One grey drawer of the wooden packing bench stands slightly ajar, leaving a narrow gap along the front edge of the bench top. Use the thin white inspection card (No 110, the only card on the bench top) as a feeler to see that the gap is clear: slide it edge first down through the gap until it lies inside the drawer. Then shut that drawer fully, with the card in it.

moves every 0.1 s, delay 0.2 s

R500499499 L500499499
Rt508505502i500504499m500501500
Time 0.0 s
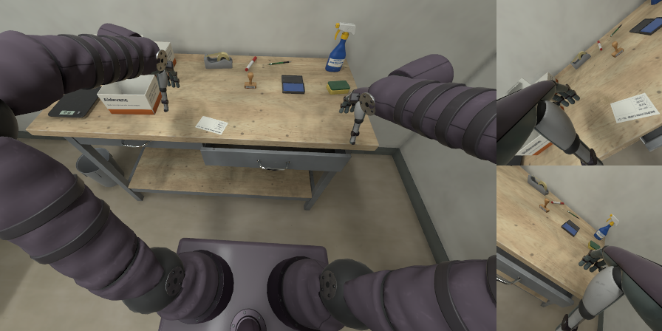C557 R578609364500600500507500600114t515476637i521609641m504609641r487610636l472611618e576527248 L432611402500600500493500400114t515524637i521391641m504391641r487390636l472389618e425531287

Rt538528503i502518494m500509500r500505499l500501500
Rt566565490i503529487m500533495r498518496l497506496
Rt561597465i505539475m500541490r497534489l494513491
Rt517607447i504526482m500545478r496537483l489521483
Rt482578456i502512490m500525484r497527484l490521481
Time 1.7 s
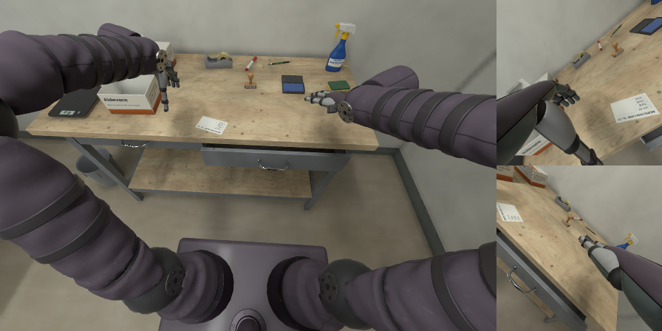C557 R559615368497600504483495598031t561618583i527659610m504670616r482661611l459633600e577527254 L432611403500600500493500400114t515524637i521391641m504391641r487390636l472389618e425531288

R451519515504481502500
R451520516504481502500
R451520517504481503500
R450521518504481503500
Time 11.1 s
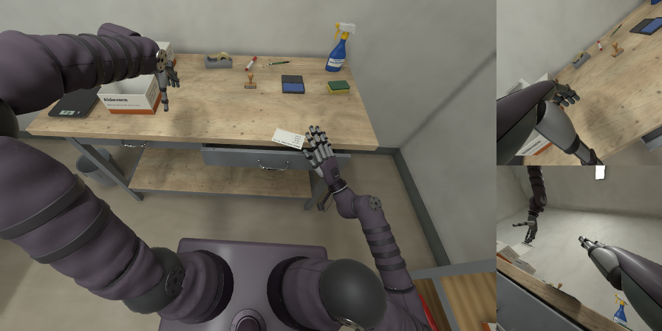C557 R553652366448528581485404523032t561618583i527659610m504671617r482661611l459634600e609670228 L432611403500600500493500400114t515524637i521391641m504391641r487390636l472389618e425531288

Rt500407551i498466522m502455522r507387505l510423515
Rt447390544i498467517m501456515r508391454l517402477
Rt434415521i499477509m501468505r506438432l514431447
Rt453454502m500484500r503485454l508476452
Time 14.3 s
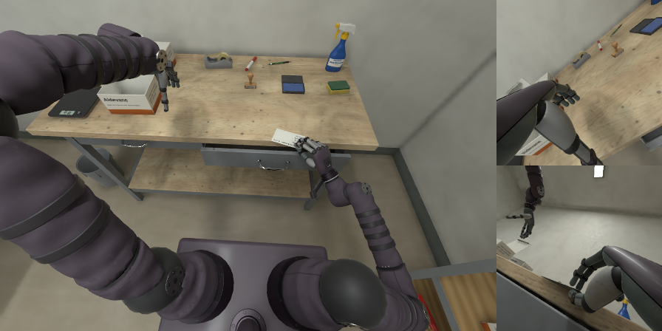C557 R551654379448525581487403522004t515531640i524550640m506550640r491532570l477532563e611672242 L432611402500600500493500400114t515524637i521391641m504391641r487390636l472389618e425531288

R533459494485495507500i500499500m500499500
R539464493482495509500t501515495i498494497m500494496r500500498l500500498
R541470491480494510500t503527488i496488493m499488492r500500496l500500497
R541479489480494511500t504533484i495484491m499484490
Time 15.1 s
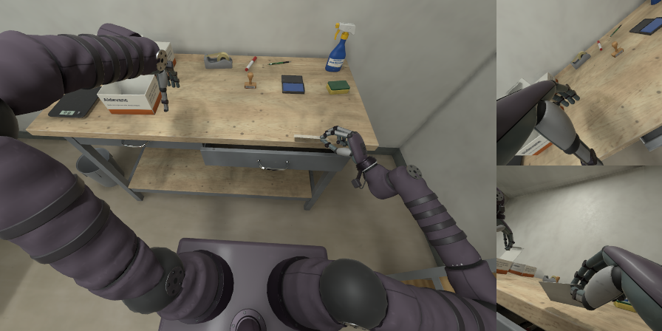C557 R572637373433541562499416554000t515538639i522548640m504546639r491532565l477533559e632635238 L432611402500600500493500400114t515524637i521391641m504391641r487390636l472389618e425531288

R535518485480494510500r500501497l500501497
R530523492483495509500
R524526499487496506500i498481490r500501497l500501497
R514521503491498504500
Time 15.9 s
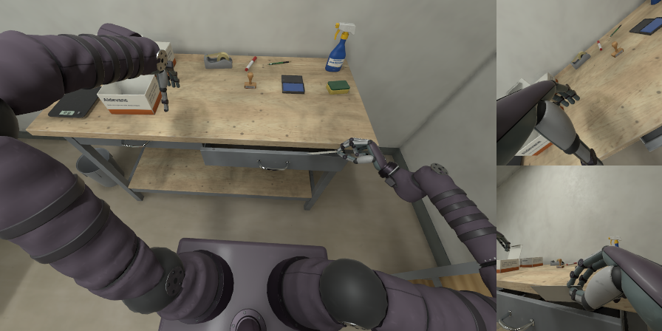C557 R588648367421545541506439579000t516536639i527544639m506546640r491535559l477535552e635618238 L432611402500600500493500400114t515524637i521391641m504391641r487390636l472389618e425531288

Ri495485491
hold
hold
hold
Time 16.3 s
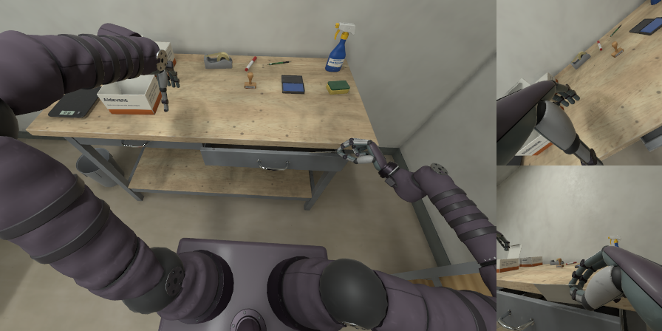C557 R588649367421545541506439579000t515537639i525546640m506546640r490537558l477536552e635617238 L432611402500600500493500400114t515524637i521391641m504391641r487390636l472389618e425531288

R498498500
hold
hold
R499499499
hold
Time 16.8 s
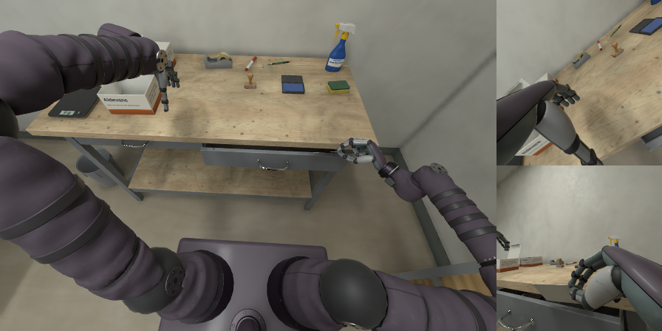C557 R588649368421545541506439579000t516537639i525545640m506546640r490537558l477536552e635617238 L432611403500600500493500400114t515524637i521391641m504391641r487390636l472389618e425531288

hold
R499502498504502500500
R498505497507505501500
R498508498509507502500
R498511499509508502500
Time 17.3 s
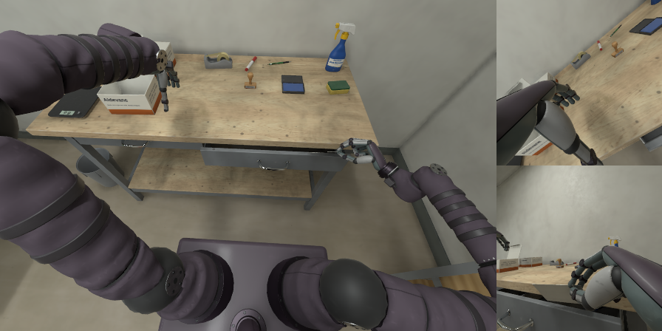C557 R588649367421545542506437578000t516537639i525545640m506546640r490537558l477536552e635618238 L432611403500600500493500400114t515524637i521391641m504391641r487390636l472389618e425531288

R498513504507506502500
R498515508
R500515512
R500515513
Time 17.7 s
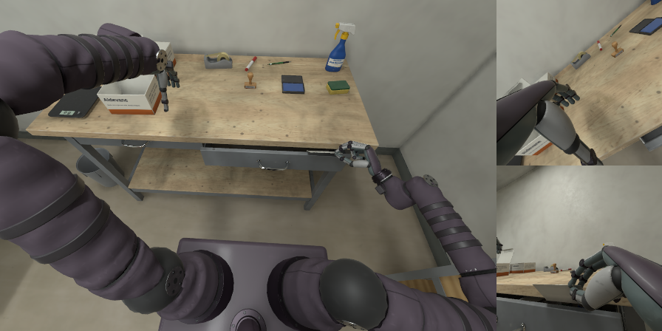C557 R588653369424538552514431571000t516537639i525545640m506546640r490537558l477536552e632631234 L432611403500600500493500400114t515524637i521391641m504391641r487390636l472389618e425531288

R500514512
R500513511t503525489i495488494m499488492
R500509507t501509497i498496498m500496498
Rt500499500i500501500m500501500
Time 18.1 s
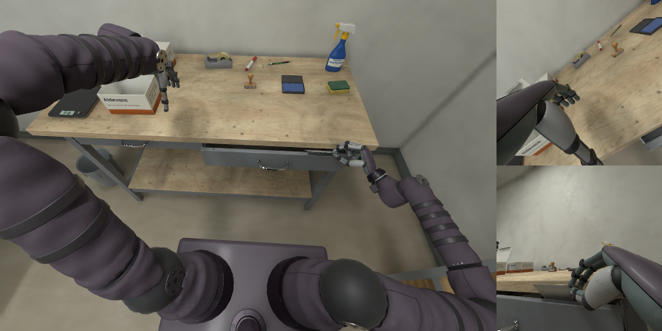C557 R588658373424538553514430570000t516537639i525545640m506546640r490537558l477536552e632636238 L432611403500600500493500400114t515524637i521391641m504391641r487390636l472389618e425531288

R500500499t500497500i500503500m501503500
R499497496t500499500i500501500m500501500
R499494491t500498500i500502500m500502500
R499492488t500493500i500509500m500508500r500498503l500499503
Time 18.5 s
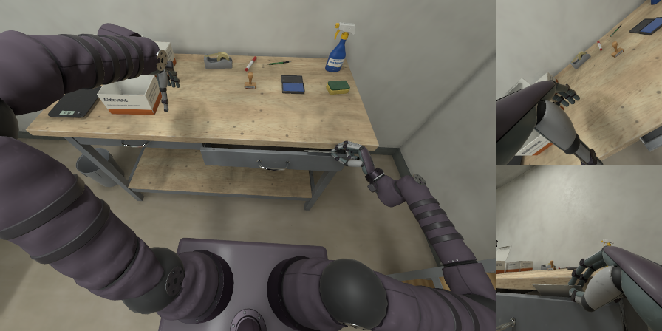C557 R588660374424538553514430570000t516534639i525548640m506549640r490537558l477536552e632638240 L432611402500600500493500400114t515524637i521391641m504391641r487390636l472389618e425531288

R499493489r500498506l500498505
Ri499507500m500506500r501498506l500498505
Ri499502501r501499507l500498506
Rr501498506l500498505
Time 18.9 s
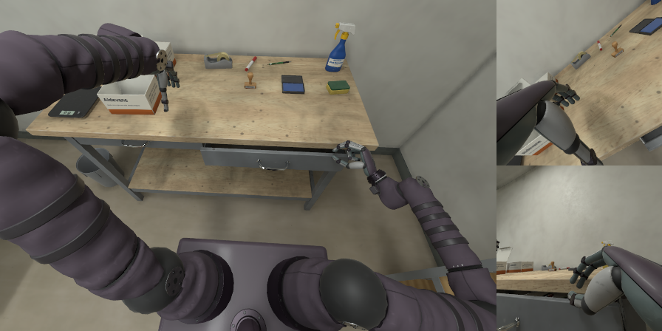C557 R588658371424538553514430570014t516527639i525556640m506556640r490535562l477534555e632636237 L432611402500600500493500400114t515524637i521391641m504391641r487390636l472389618e425531288

Rr500498505l500498505
hold
hold
R499500487502499495500t499494500i499506500m500506500
R499502475505497489500
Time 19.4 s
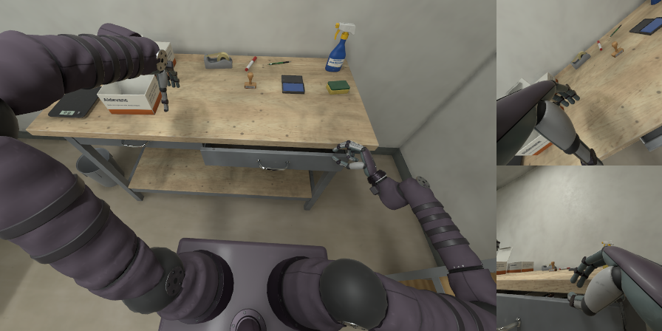C557 R588658371424538553514430570016t516527639i524557641m506557640r491532570l478531562e631636236 L432611403500600500493500400114t515524637i521391641m504391641r487390636l472389618e425531288

R500509467507496484500t500483500i500517500m500517500
R501518467508496481500t500495500i500505500m500505500
R502528471508495480500t500487500i500513500m500513500
R503535475508495480500t500494500i500506500m500506500
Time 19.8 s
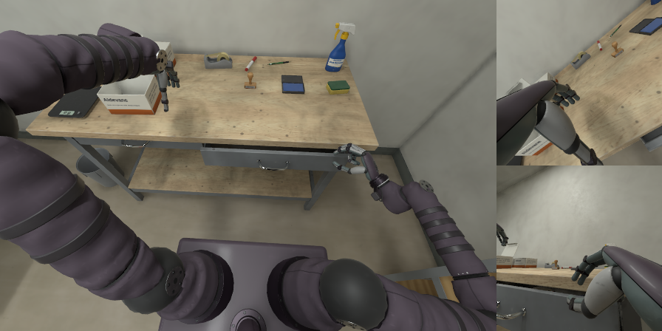C557 R588659365427543553506426567032t515519639i524565641m506565640r491532570l478531563e631635231 L432611402500600500493500400114t515524637i521391641m504391641r487390636l472389618e425531288

R505540480508495480500t500482500i500517500m500518500
R506544485509495479500t500494500i500505500m500505500
R508550492509495479500t500486500i500514500m500514500
R509553499508495480500t500495500i500505500m500505500
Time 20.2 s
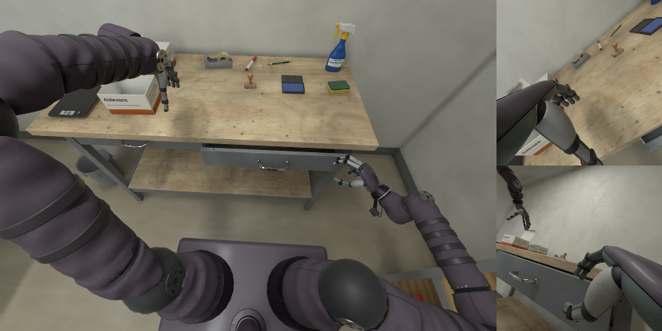C557 R589670356435554554485421560059t515505640i524579641m506579641r491532570l478531563e628637225 L432611403500600500493500400114t515524637i521391641m504391641r487390636l472389618e425531288

R508550507507496483500t500484500i500516500m500516500
R508542512505497487500t501482498i500520499m500520500
R505527517503498492500
R503513519t500492497
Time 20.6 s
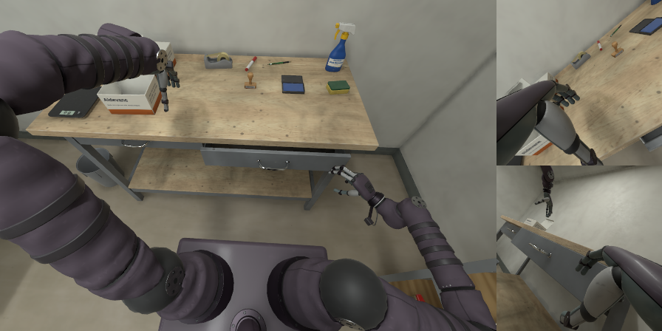C557 R593688356446562557464422551085t515492640i524592641m506592641r491532570l478531563e626644227 L432611403500600500493500400114t515524637i521391641m504391641r487390636l472389618e425531288

R501503522500500498500t500497499i500502500
R501499524
R501499526t500499500
R501500529
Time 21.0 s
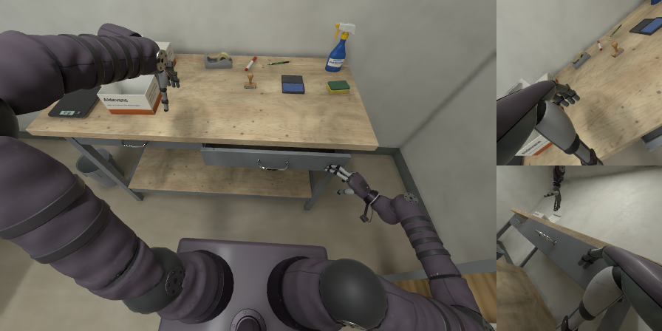C557 R595695362449564557458423548114t515476637i524609640m507609640r491532570l478531563e627648235 L432611403500600500493500400114t515524637i521391641m504391641r487390636l472389618e425531288

R501499532m497504500
R501499533m496504500
R501499533
R501499532m496504501
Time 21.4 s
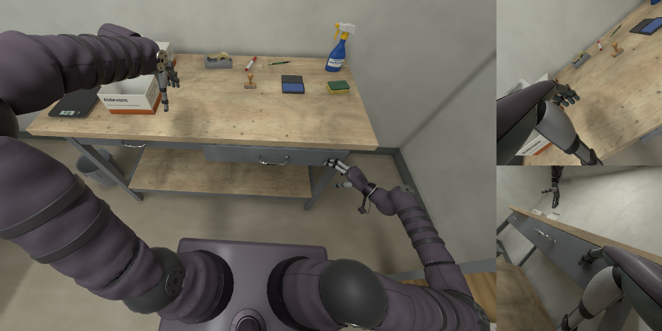C557 R595695372449564557457423548114t515475637i524609641m508608640r491532570l478531563e628649246 L432611403500600500493500400114t515524637i521391641m504391641r487390636l472389618e425531288

R501499526m496505501
R501498520
R500498512
Rm501500499
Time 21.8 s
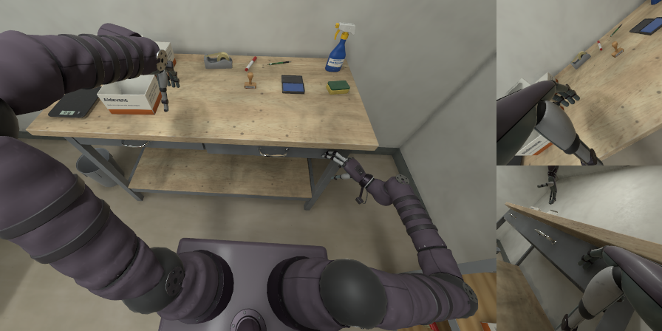C557 R596695381449564557457423548114t515475637i524609641m506609641r491532570l478531563e628650253 L432611403500600500493500400114t515524637i521391641m504391641r487390636l472389618e425531288

Rm502499499
R500499501m501499499
Rm501499500
hold
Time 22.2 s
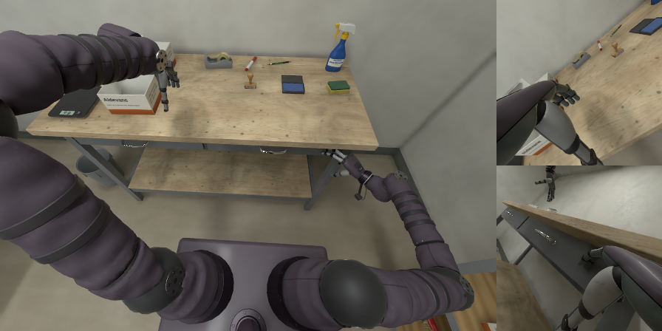C557 R596695384449564558458423548114t515475637i524609641m505611640r491532570l478531563e628650256 L432611402500600500493500400114t515524637i521391641m504391641r487390636l472389618e425531288

R502499490
R506499475
R510499459
R513499450e498498455
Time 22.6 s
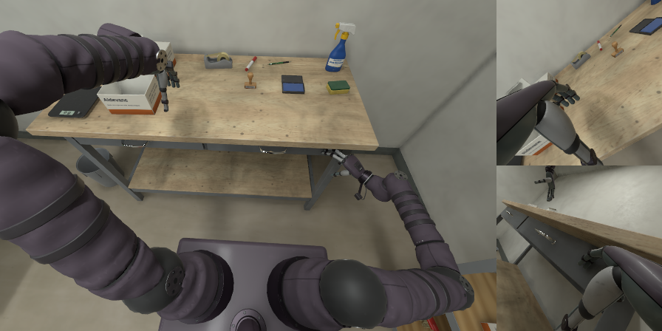C557 R596695383450564557458424549114t515475637i524609641m506610640r491532570l478531563e628649255 L432611402500600500493500400114t515524637i521391641m504391641r487390636l472389618e425531287

R513499449
R512499453
R509499464
R505499478
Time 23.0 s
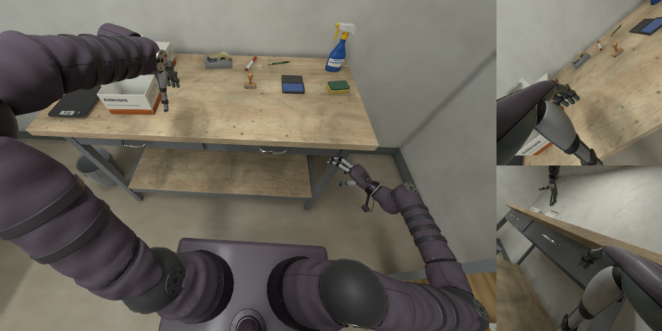C557 R600695369450564558458424549114t515475637i524609641m506610640r491532570l478531563e628648242 L432611402500600500493500400114t515524637i521391641m504391641r487390636l472389618e425531287

hold
hold
R499499499
hold
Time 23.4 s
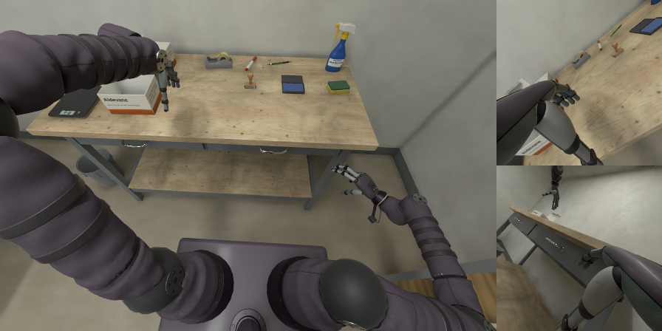C557 R603695360450564558458424549114t515475637i524609641m506610640r491532570l478531563e627647234 L432611403500600500493500400114t515524637i521391641m504391641r487390636l472389618e425531288

hold
hold
hold
hold
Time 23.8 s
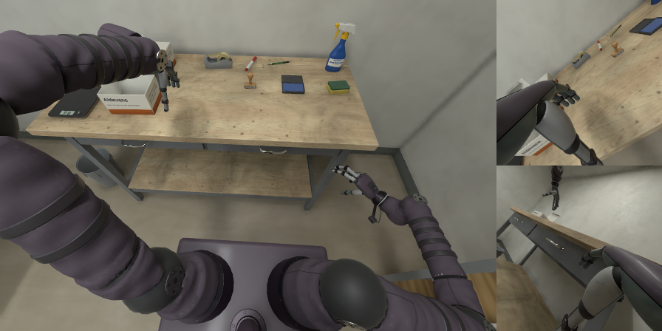C557 R603695360450564557458424549114t515475637i524609641m506610640r491532570l478531563e627647234 L432611403500600500493500400114t515524637i521391641m504391641r487390636l472389618e425531288

hold
hold
hold
hold
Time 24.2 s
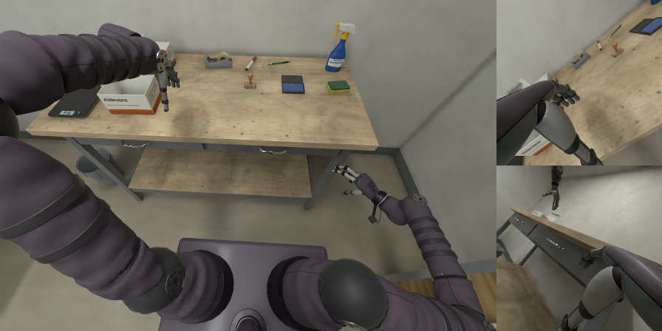C557 R603695360450564557458424549114t515475637i524609641m506610640r491532570l478531563e627647234 L432611403500600500493500400114t515524637i521391641m504391641r487390636l472389618e425531288

done
